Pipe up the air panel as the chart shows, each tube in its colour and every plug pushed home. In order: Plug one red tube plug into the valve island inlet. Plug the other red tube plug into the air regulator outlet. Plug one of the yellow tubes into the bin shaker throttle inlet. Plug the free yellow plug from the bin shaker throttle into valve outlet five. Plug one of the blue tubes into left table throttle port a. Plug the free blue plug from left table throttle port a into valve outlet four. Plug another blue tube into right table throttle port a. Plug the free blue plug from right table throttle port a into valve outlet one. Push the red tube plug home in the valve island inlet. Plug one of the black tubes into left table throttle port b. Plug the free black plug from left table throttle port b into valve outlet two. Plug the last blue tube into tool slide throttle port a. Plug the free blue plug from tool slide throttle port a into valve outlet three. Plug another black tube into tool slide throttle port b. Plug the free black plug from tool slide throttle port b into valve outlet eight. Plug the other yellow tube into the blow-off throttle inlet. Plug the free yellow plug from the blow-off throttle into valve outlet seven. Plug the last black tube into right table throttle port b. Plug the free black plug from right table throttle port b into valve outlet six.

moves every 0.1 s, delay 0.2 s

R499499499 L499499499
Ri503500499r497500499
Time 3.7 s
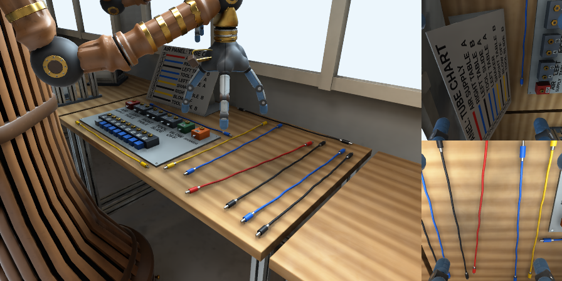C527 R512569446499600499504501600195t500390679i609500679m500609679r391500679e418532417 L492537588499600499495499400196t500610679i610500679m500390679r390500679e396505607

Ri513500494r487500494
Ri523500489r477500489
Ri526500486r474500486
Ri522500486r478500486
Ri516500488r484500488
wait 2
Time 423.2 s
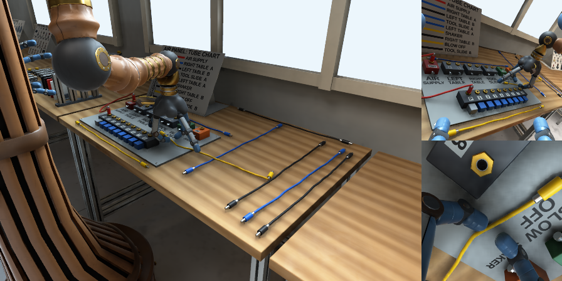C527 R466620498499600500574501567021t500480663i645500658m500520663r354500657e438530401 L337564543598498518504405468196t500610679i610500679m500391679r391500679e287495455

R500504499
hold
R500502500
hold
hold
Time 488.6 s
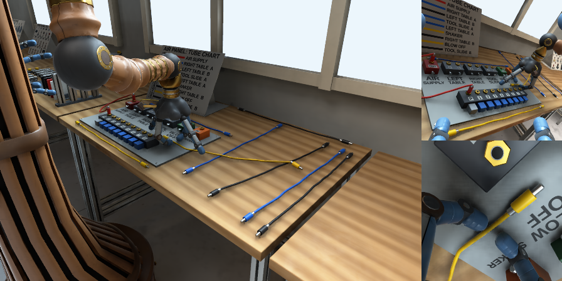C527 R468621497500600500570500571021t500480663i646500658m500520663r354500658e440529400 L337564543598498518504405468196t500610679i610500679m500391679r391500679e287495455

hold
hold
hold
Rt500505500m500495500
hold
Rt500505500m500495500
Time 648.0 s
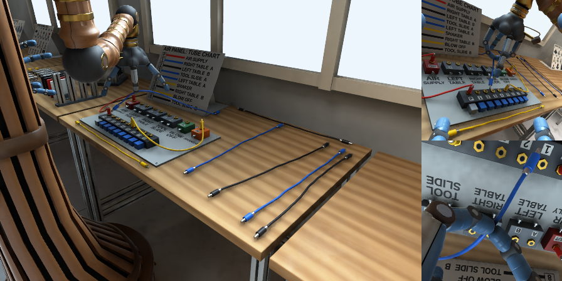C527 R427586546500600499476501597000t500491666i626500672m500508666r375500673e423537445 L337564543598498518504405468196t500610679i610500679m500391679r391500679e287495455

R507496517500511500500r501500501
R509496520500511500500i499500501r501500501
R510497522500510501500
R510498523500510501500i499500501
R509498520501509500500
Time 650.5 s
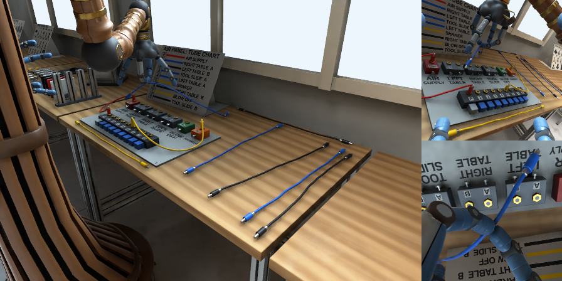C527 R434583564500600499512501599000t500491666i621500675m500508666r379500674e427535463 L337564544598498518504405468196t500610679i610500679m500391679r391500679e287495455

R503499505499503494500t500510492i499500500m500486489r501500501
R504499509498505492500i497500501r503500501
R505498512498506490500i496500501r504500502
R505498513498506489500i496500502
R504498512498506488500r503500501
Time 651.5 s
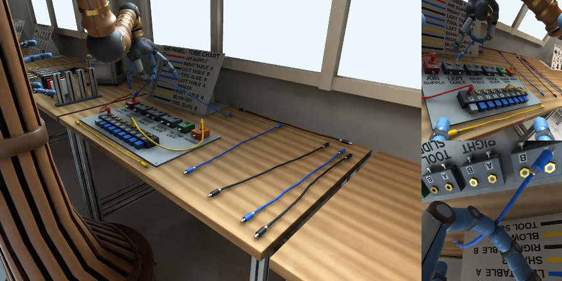C527 R438582573527596490528503596000t500491666i616500677m500508666r384500677e426531478 L337564544598498518504405468196t500610679i610500679m500391679r391500679e287495455

R503499505499503494500
R501499502i499500500
hold
hold
hold
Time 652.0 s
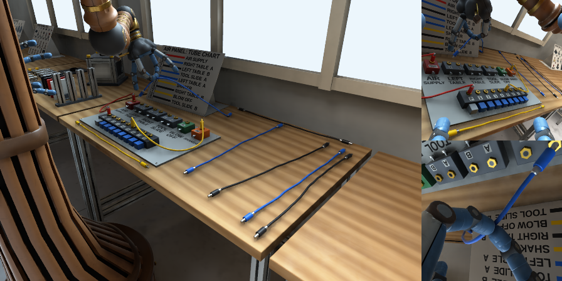C527 R440582577539591484535501594000t500491666i616500677m500508666r384500677e425527486 L337564544598498518504405468196t500610679i610500679m500391679r391500679e287495455

hold
hold
hold
hold
hold
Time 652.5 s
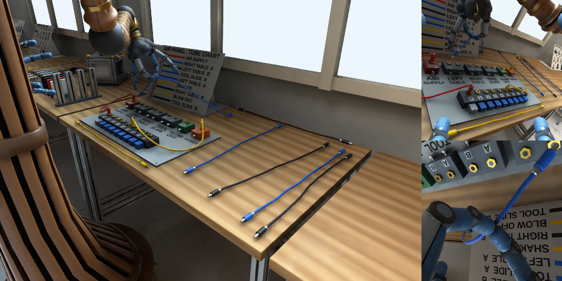C527 R440582577539591485535501594000t500491666i615500677m500508666r384500677e425527486 L337564544598498518504405468196t500610679i610500679m500391679r391500679e287495455

hold
hold
R502501500
R502503500
R503505500
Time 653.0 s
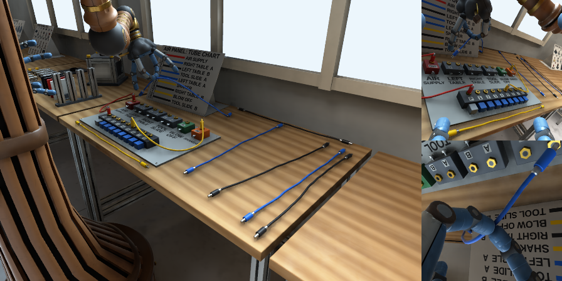C527 R440582577539591485535501594000t500491666i615500677m500508666r384500677e425527485 L337564544598498518504405468196t500610679i610500679m500391679r391500679e287495455

R503507500
R504507501
R504507501
R504506501
R503506500
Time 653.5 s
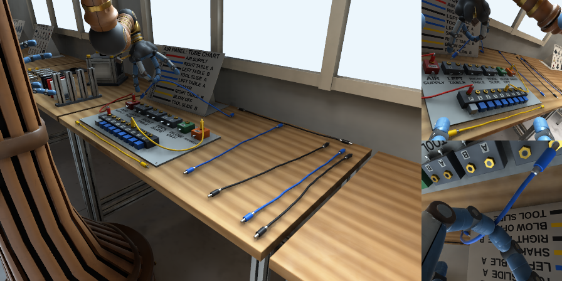C527 R442585578539591484535501594000t500491666i615500677m500508666r384500677e426527486 L337564544598498518504405468196t500610679i610500679m500391679r391500679e287495455

R503505500
R502504499
hold
hold
hold
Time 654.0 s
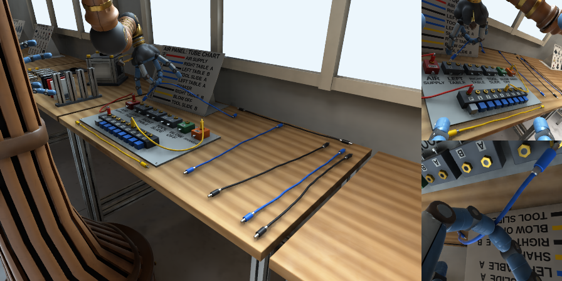C527 R443588579539591484535501594000t500491666i615500677m500508666r384500677e426527486 L337564544598498518504405468196t500610679i610500679m500391679r391500679e287495455

hold
hold
hold
R500501499
R500502499
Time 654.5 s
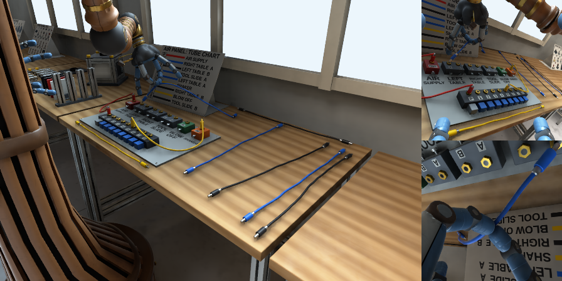C527 R443589579539591485535501594000t500491666i615500677m500508666r384500677e426527486 L337564544598498518504405468196t500610679i610500679m500391679r391500679e287495455

R500502499
R500502499
R500502499
hold
R499500499
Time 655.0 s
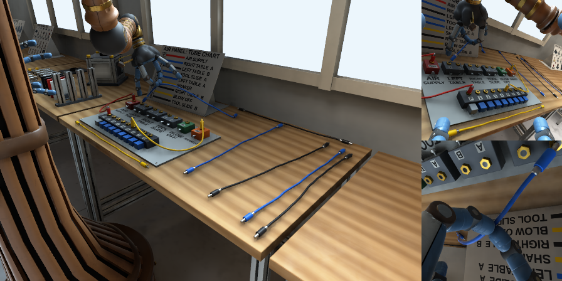C527 R443590579539591484535501594000t500491666i615500677m500508666r384500677e426527486 L337564544598498518504405468196t500610679i610500679m500391679r391500679e287495455

R498499499
R497498499500500499500
R497497499500500498500
R498497500499501498500
R497497500499501498500
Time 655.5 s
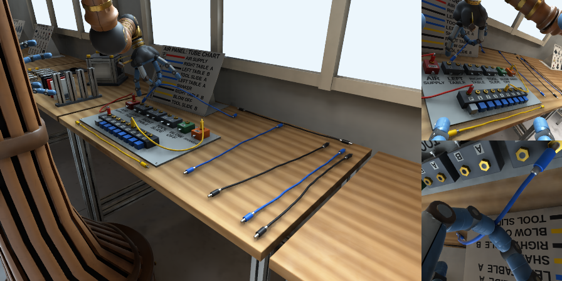C527 R442590579539591484535501594000t500491666i615500677m500508666r384500677e426527486 L337564544598498518504405468196t500610679i610500679m500391679r391500679e287495455

R496496500
R496496500500499499500
R497496500499499498500
R497496500499500498500
R497497500
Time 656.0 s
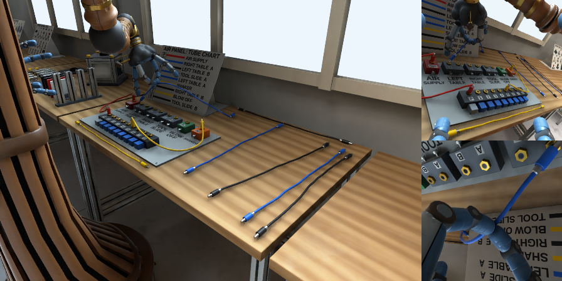C527 R441588579542589483536501593000t500491666i615500677m500508666r384500677e425526488 L337564544598498518504405468196t500610679i610500679m500391679r391500679e287495455

R497497500500500498500
R496497500499500498500
R496497500499500498500
R497498500
R497498500500500499500
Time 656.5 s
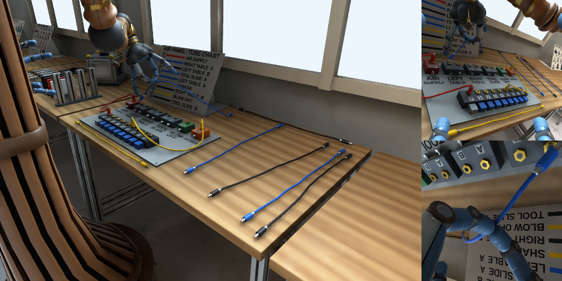C527 R439587580545587482535501594000t500491666i615500677m500508666r384500677e424525490 L337564544598498518504405468196t500610679i610500679m500391679r391500679e287495455

R497498500500500499500
R498498500500500499500
hold
hold
hold
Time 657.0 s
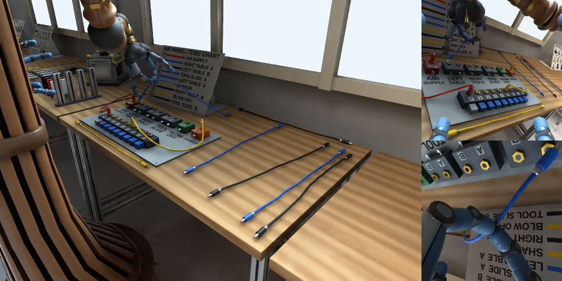C527 R437586580547586481535501594000t500491666i615500677m500508666r384500677e423525491 L337564544598498518504405468196t500610679i610500679m500391679r391500679e287495455

hold
R500498499499500497500t500512490i501500500m500483486
R500497499498500495500m500482485
R500496500497500492500
R500496499497500491500
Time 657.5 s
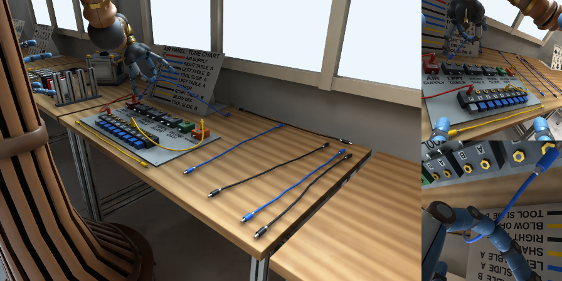C527 R437586580549585481535501594000t500491665i615500677m500508666r384500677e423524492 L337564544598498518504405468196t500610679i610500679m500391679r391500679e287495455

R501496499496500490500
R501496499496500490500
R500496499497500492500i499500500
R500497499499500495500
hold
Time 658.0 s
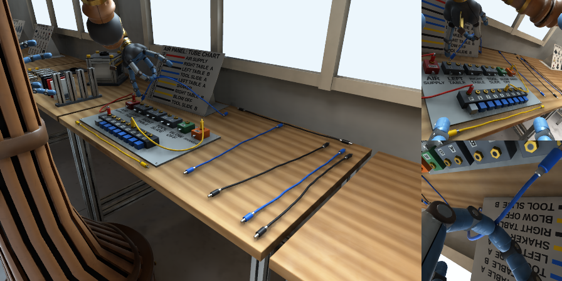C527 R438584580562574475536501593000t500491665i616500677m500508666r384500677e421521498 L337564544598498518504405468196t500610679i610500679m500391679r391500679e287495455

hold
R501499499500500500500
hold
hold
hold
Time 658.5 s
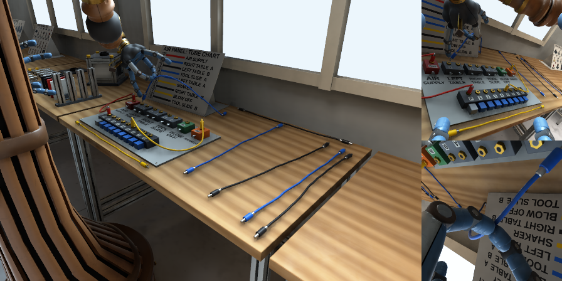C527 R438583580566571475536501593000t500491665i615500677m500508666r384500677e420520499 L337564544598498518504405468196t500610679i610500679m500391679r391500679e287495455

R499500498
R499501498
R499502498
R499502498
R499502498
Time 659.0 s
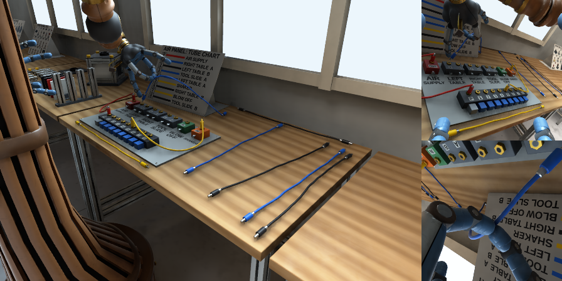C527 R438583580566571474536501593000t500491665i615500677m500508666r384500677e420520499 L337564544598498518504405468196t500610679i610500679m500391679r391500679e287495455

R499502498
R500502498
R500502498
R500502499
R501502499
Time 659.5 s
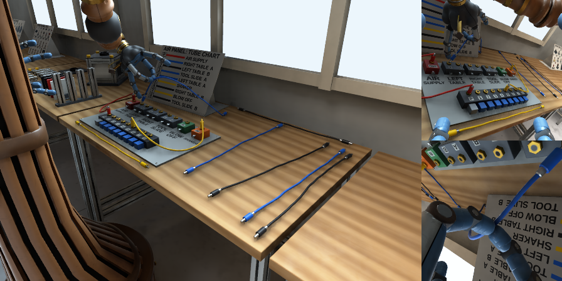C527 R437585580566571474536501593000t500491665i615500677m500508666r384500677e419520499 L337564544598498518504405468196t500610679i610500679m500391679r391500679e287495455

R501502499
hold
R500501499
hold
hold
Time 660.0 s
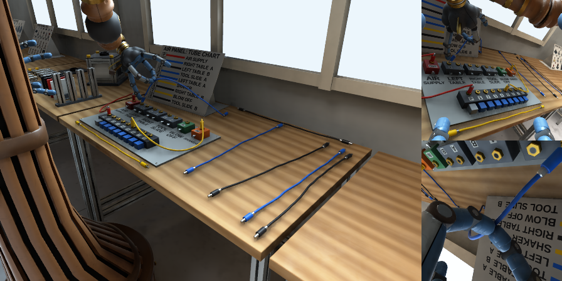C527 R437586580566571474536501593000t500491665i615500677m500508666r384500677e419520499 L337564544598498518504405468196t500610679i610500679m500391679r391500679e287495455

hold
hold
hold
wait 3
R501499499500500499500
R500498499499500498500
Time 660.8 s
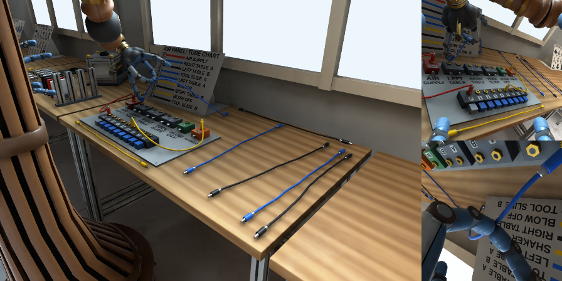C527 R437586580566571474536501593000t500491665i615500677m500508666r384500677e419520499 L337564544598498518504405468196t500610679i610500679m500391679r391500679e287495455

R499496499499499498500
R499495500499498498500
R500495500500499498500
R500495499500499497500
R499495499499498497500
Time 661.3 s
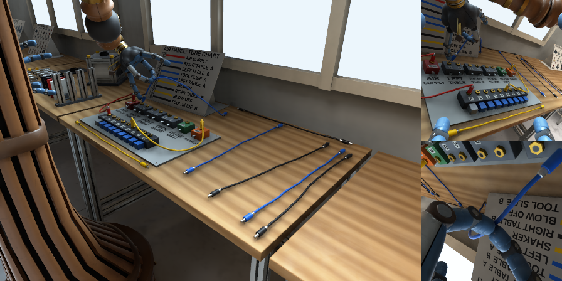C527 R437585580568568474534501594000t500491665i615500677m500508666r384500677e419520500 L337564544598498518504405468196t500610679i610500679m500391679r391500679e287495455

R498496500499497496500
R497496500499496494500
R497497500499494493500
R496497501499493492500
R494496501499493492500
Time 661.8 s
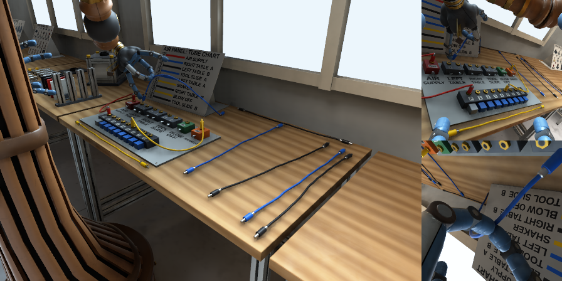C527 R436583580575562477529500596000t500491665i615500677m500508666r384500677e418519500 L337564544598498518504405468196t500610679i610500679m500391679r391500679e287495455

R493496502499493493500
R492497503498493493500
R491497503499493492500
R490497503499493492500
R490497503499493493500
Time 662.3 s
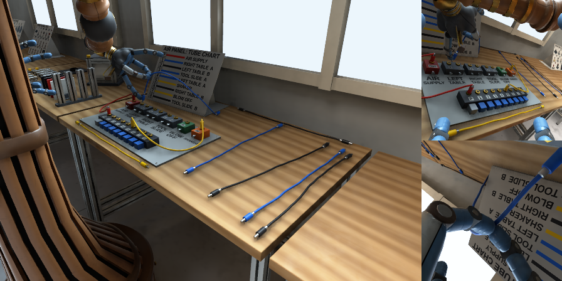C527 R433581582585550486516500599000t500491665i615500677m500508666r384500677e415519500 L337564544598498518504405468196t500610679i610500679m500391679r391500679e287495455

R490497504499494493500
R492498503499495494500
R494498502499496496500
hold
R500499499
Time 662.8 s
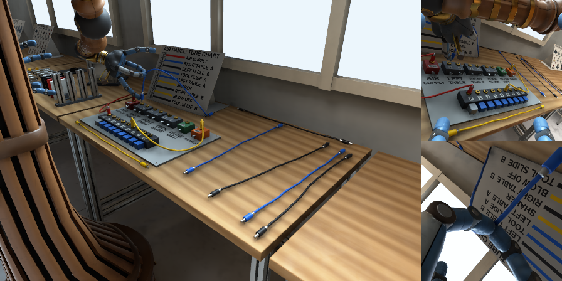C527 R428579585592538495505501600000t500491665i615500677m500508666r384500677e410517502 L337564544598498518504405468196t500610679i610500679m500391679r391500679e287495455

hold
hold
hold
R500500499
R500501499
R501502500
